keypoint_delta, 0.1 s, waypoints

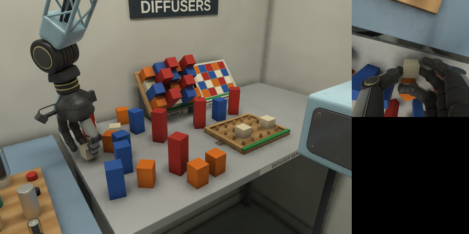R -268 376 669, 10 99 10, -71 0 70, 35, tips 0 -29 176, 30 37 178, 0 29 179, -30 -17 149. Base. Camera 1286, -1 40 92, 100 2 0

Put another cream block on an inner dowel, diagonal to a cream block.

R503437499488501511509501490t500509498i500499500m500486496r500500499 B500500500
